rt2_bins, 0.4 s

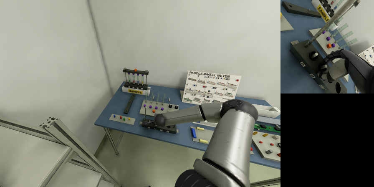R 439 -300 901, 0 0 -100, 84 -55 0, 38, tips 12 14 105, 20 65 105, 5 65 106, -9 33 55. Base. Head -24 40. Camera 128 -37 1508, 70 -31 -64, -41 -91 0

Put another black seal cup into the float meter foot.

0 144 94 150 128 128 132 129 128 128 128 128 128 128 128 128 128 128 128 129 128 128 128 128 128
